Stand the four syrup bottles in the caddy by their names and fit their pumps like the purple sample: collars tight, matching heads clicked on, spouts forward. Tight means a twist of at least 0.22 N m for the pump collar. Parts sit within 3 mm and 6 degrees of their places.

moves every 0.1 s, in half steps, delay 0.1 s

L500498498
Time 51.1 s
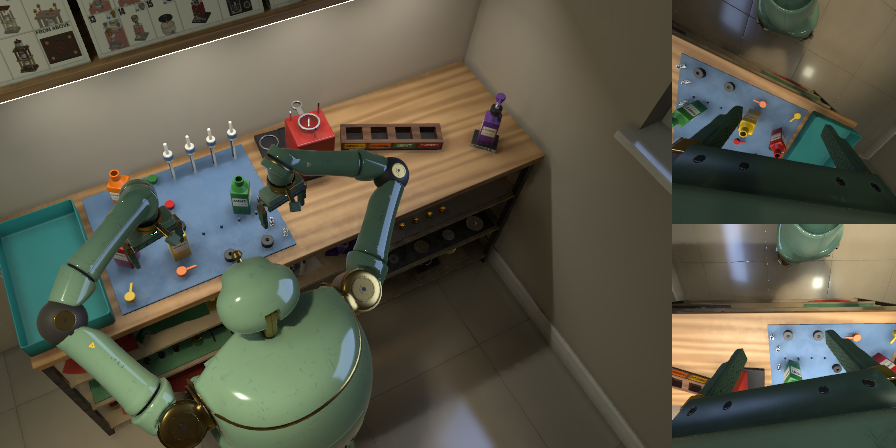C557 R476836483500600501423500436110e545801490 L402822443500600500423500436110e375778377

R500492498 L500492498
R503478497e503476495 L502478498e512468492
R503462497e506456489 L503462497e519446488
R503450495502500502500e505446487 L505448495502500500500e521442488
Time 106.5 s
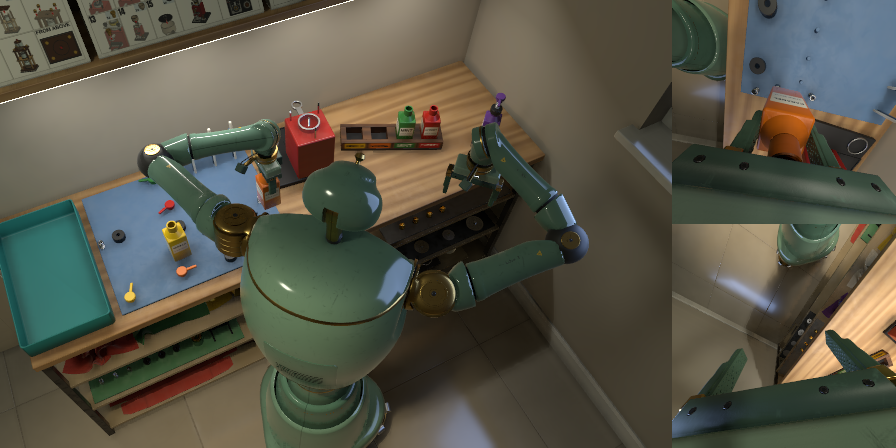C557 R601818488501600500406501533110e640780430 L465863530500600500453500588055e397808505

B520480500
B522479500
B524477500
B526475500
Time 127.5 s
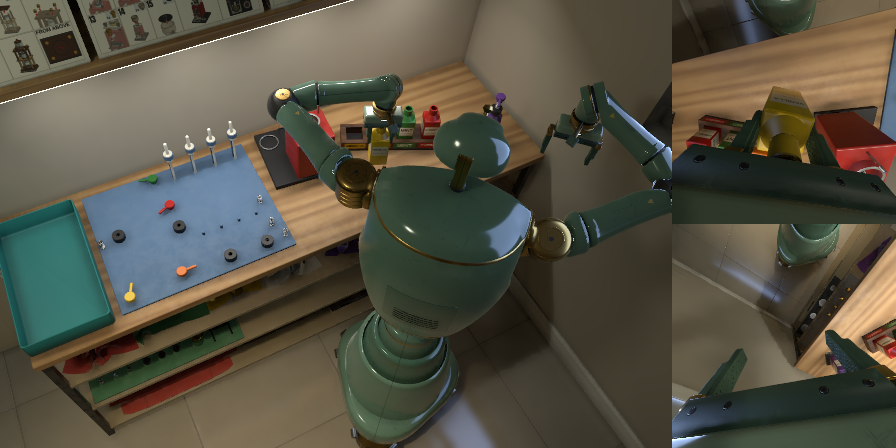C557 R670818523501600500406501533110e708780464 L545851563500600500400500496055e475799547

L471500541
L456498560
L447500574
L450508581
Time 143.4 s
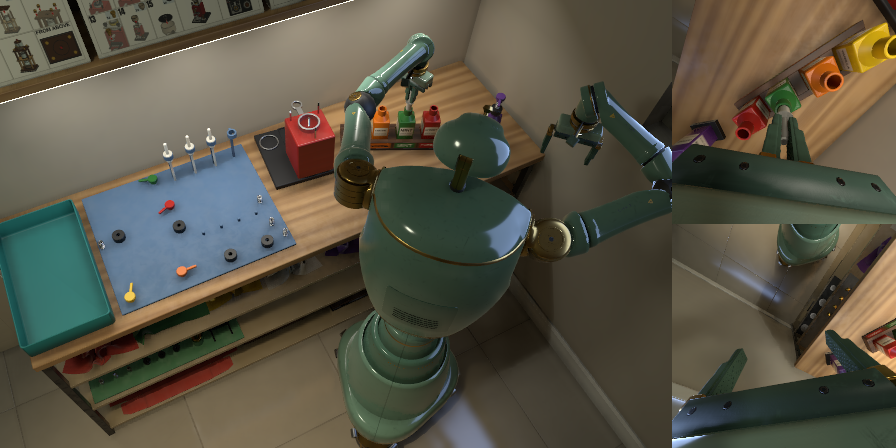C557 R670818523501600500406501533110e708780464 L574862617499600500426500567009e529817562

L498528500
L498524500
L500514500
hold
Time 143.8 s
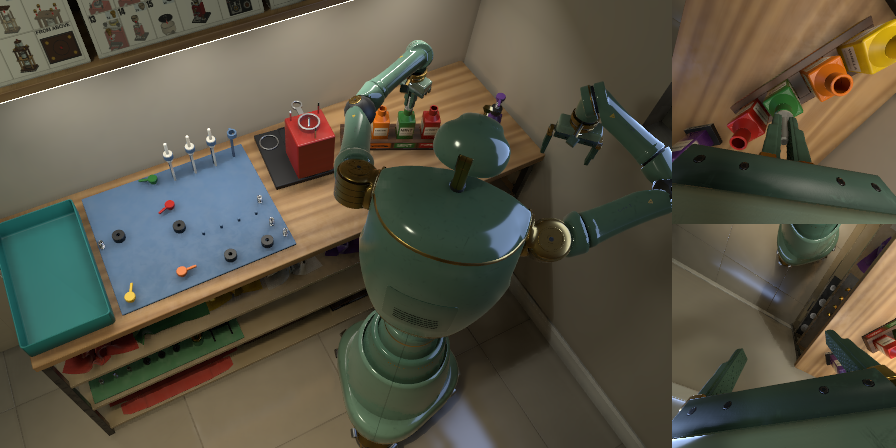C557 R670818523501600500406501533110e708780464 L574868617499600500426500567009e529819561

hold
L498502500
hold
L498502500500500500521
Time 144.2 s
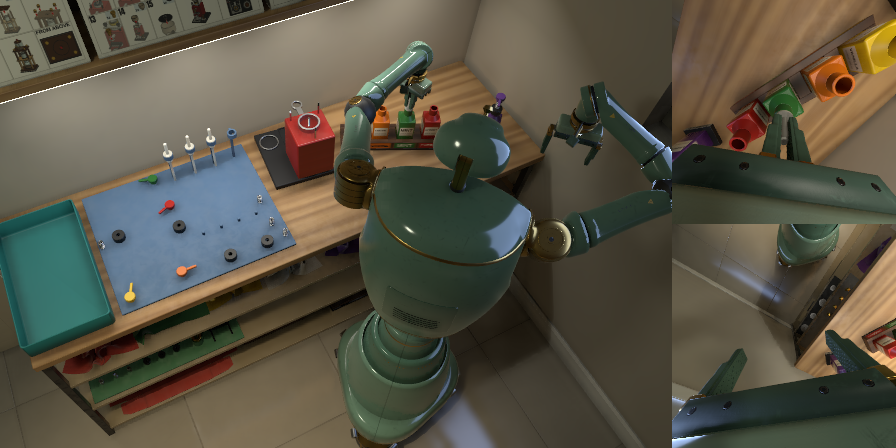C557 R670818523501600500406501533110e708780464 L574868617499600500426500567011e529819561

hold
hold
hold
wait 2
L500478500
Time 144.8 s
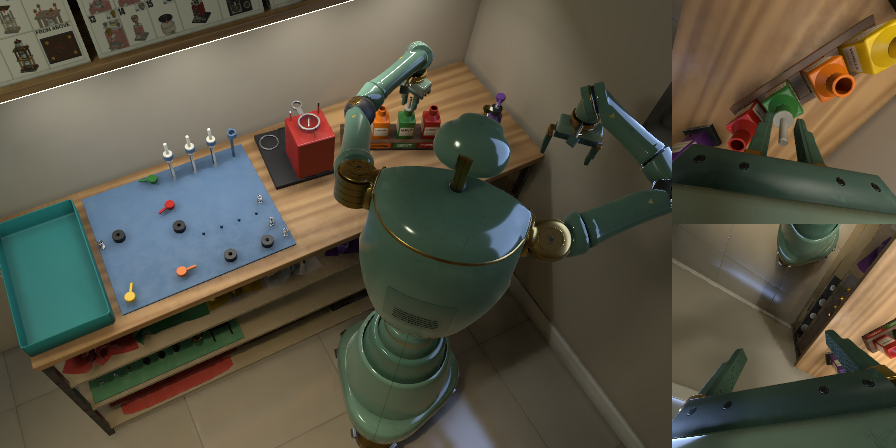C557 R670818523501600500406501533110e708780464 L574869617499600500426500567030e529819561

L500456500
L496434499
L484426499500500500504
L443440498
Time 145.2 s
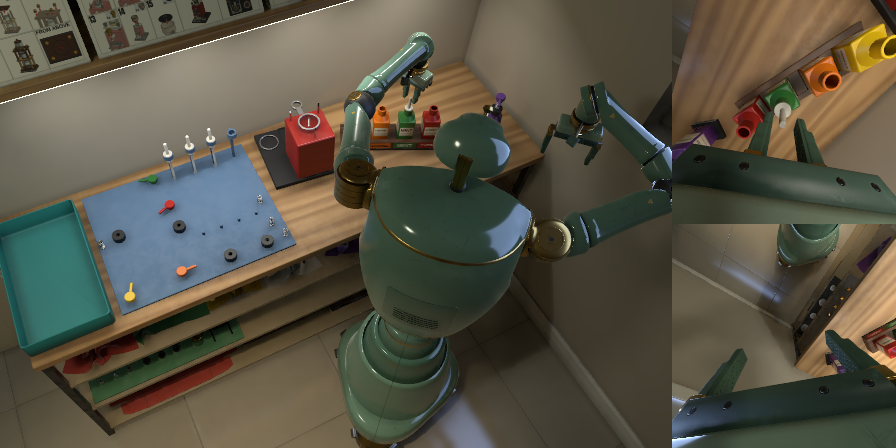C557 R670818523501600500406501533110e708780464 L573856617500600500426499567034e527813562

L400462499
L379476500
L375478499
L378478498
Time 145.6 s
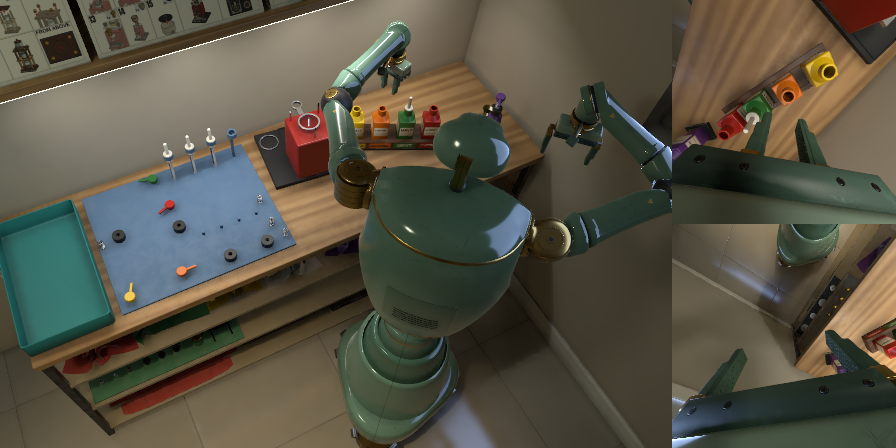C557 R670818523501600500406501533110e708780464 L549849617500600501426499567034e506811561

L378478498498500502504
L376478497
L378478498500500500497
L376478497
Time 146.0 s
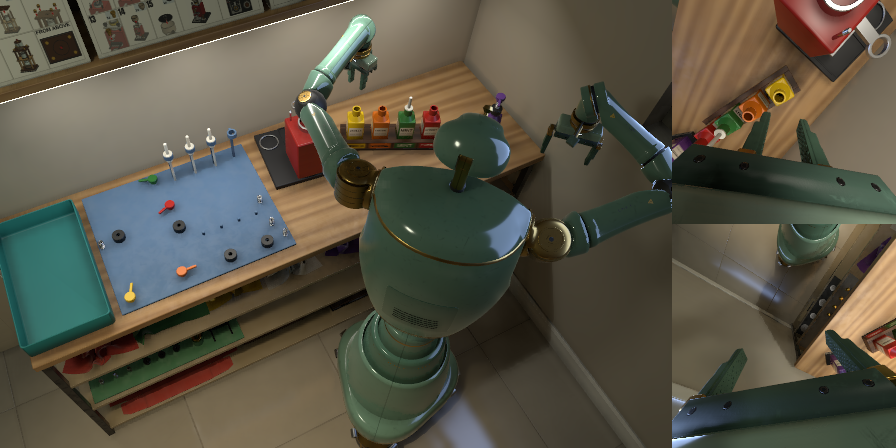C557 R670818523501600500406501533110e709780464 L522844617500600500426500567036e489809555

L378478498
L378478498
L378482496
L380490488
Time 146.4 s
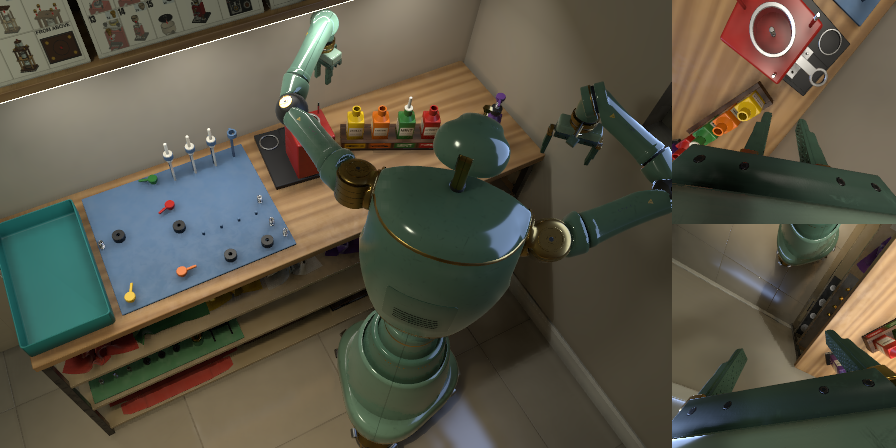C557 R670818523501600500406501533110e709780464 L491839616500600500426500567035e478807549

L380502480
L382514468
L388526459
L393536456
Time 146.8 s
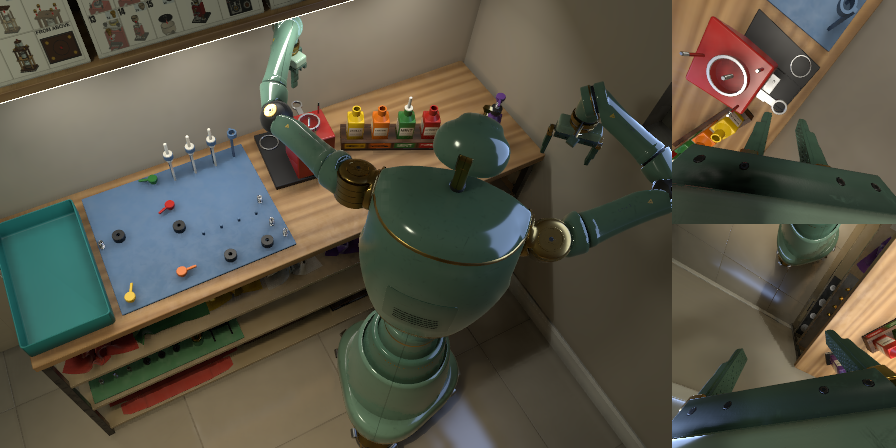C557 R670818523501600500406501533110e709780464 L468842609500600500426500567035e467808540

L407540459
L437546470
L467550483
L487532493
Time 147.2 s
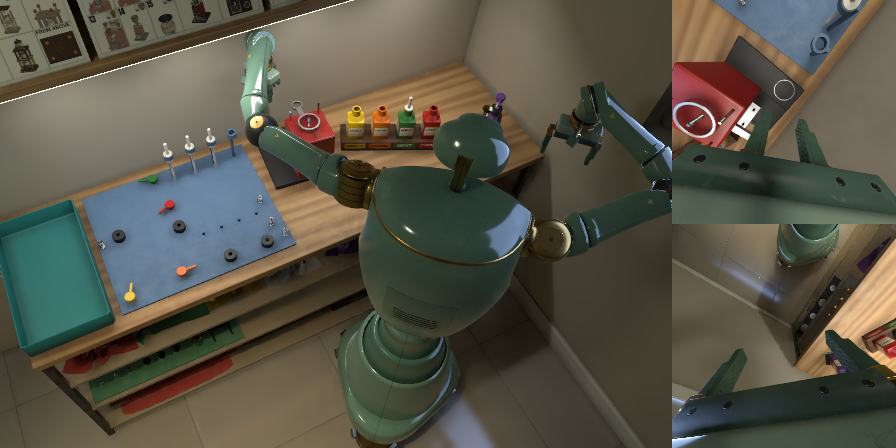C557 R670818523501600500406501533110e708780464 L453854603500600500426500567035e460809532

hold
hold
hold
hold
hold
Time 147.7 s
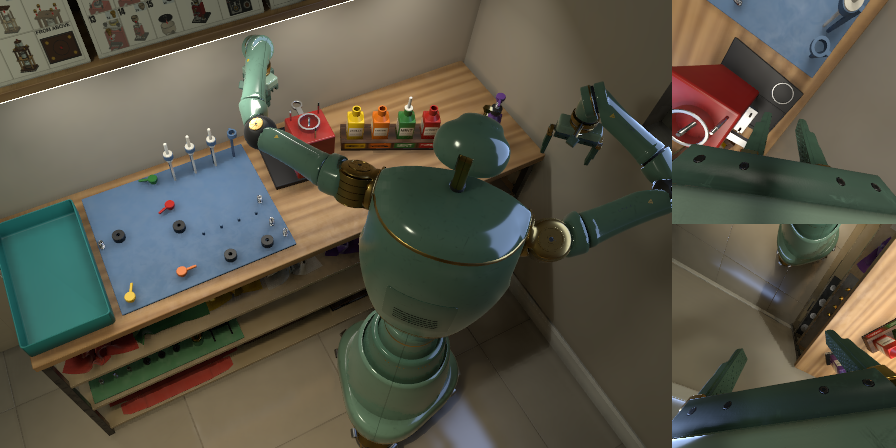C557 R670818523501600500406501533110e708780464 L453854603500600500426500567035e460810531

B499501500
B496504500
B490509500
B485514500
B481519500
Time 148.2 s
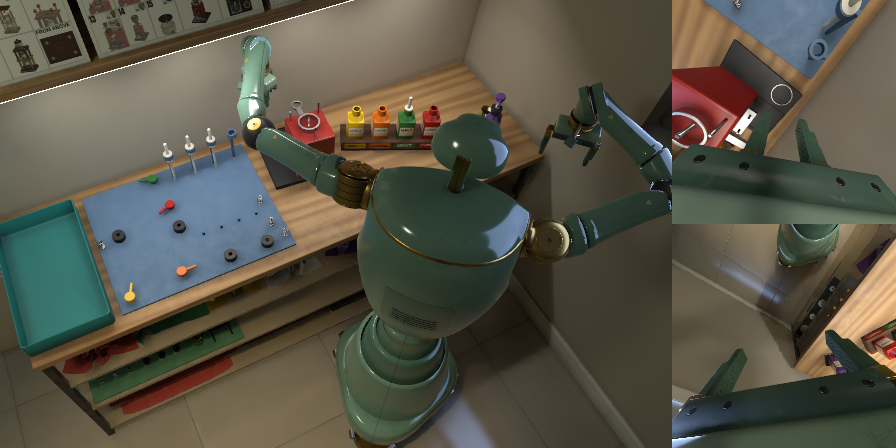C557 R665818520501600500406501533110e704780462 L448854600499600500426500567035e455810529

B477523500
B473526500
B470529500
B469530501
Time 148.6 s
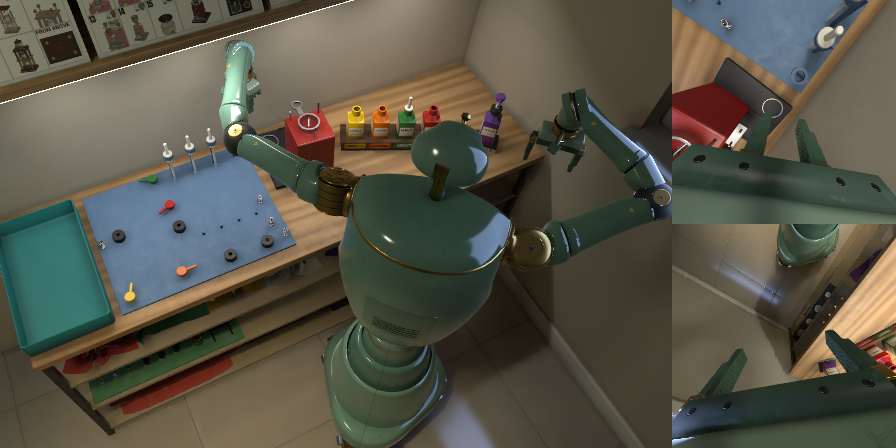C557 R652818514501600500406501533110e689780455 L436854594499600500426500567035e440810522

B467531501
B467532500
B468532500
B469530500
